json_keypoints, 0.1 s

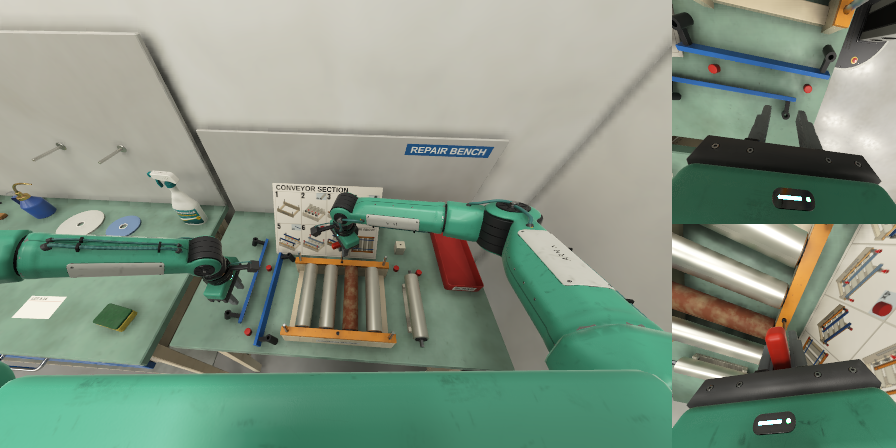R 572 -28 1019, 0 0 -100, 89 46 0, 15. L 413 294 1032, 0 -1 -100, -100 7 -1, 37. Base. Camera 134 1 1674, 65 -1 -76, -1 -100 0
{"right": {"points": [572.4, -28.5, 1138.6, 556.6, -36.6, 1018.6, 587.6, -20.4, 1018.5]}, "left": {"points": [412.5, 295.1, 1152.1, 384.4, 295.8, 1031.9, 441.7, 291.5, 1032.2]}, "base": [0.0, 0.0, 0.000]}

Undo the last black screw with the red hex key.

{"right": {"points": [572.6, -28.4, 1131.0, 563.4, -33.0, 1011.0, 581.2, -23.7, 1011.0]}, "left": {"points": [412.6, 295.3, 1152.0, 384.5, 296.0, 1031.8, 441.8, 291.7, 1032.1]}}
